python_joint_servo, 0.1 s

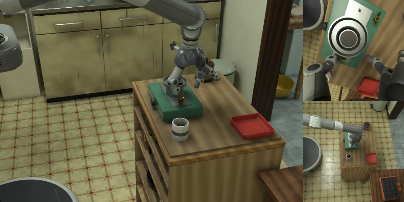R joints 40 66 35 63 -52 71 -36, 717 -255 111, 2 6 -100, 99 16 3, 75, tips 0 -51 176, 30 125 157, 0 48 178, -30 125 157. Torso joints 834. Camera 64 -1343 803, 36 78 -51, 91 -42 0
arm.servo_j([0.702, 1.153, 0.609, 1.094, -0.908, 1.242, -0.630])
arm.gripper.move(0.075)
arm.move_thumb(0.000, -0.051, 0.176)
arm.move_index(0.030, 0.125, 0.157)
arm.move_middle(0.000, 0.048, 0.178)
arm.move_ring(-0.030, 0.125, 0.157)
torso.move(0.834)

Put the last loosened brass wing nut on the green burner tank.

arm.servo_j([0.700, 1.173, 0.604, 1.088, -0.905, 1.229, -0.628])
arm.gripper.move(0.076)
